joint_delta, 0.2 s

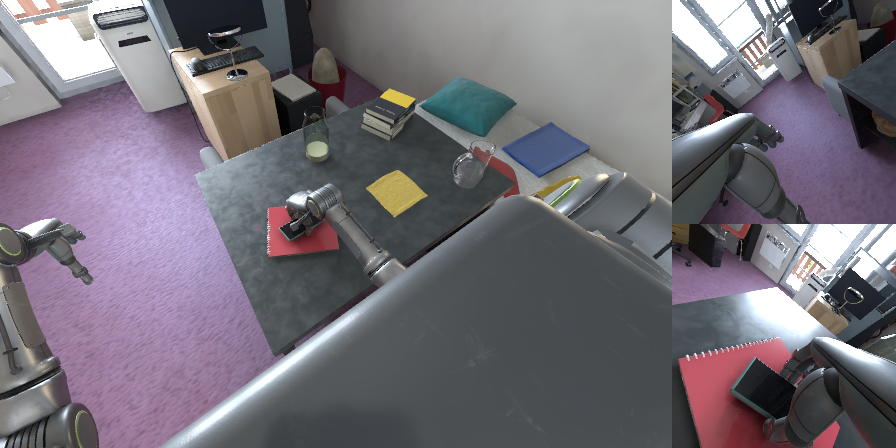R joints 11 6 90 7 -62 -1, 632 -267 792, 2 0 -100, 100 7 2, 65, tips 18 13 148, 25 96 149, 5 96 149, -15 94 145, -33 92 130. L joints 30 12 94 8 -87 9, 728 266 982, 0 0 -100, -100 0 0, 114, tips 18 13 147, 25 -124 148, 5 -124 149, -15 -125 145, -33 -123 122. Torso joints 875. Camera 115 -42 1593, 46 -33 -83, -58 -81 0

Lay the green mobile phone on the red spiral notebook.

R499500495500508499485t500521498i500489499m500492499r500499500l500500500 L501500499500500500500
